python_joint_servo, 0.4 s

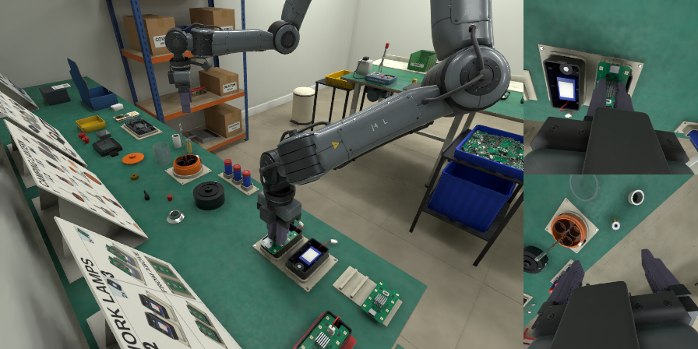R joints 18 -2 -9 78 8 -96 2, 530 -182 210, 0 0 -100, 0 -100 0, 94. L joints -7 33 -12 82 -56 -52 102, 316 357 59, 0 0 -100, 55 -83 0, 17. Torso joints 682. Base. Camera 440 815 575, -15 -81 -57, -98 18 0
right.servo_j([0.306, -0.035, -0.157, 1.369, 0.135, -1.678, 0.026])
right.gripper.move(0.094)
left.servo_j([-0.119, 0.582, -0.216, 1.439, -0.981, -0.913, 1.781])
left.gripper.move(0.017)
torso.move(0.682)
base.move(0.000, 0.000, 0.000)

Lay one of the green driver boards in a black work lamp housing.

left.servo_j([-0.128, 0.582, -0.219, 1.444, -0.971, -0.911, 1.778])
left.gripper.move(0.014)
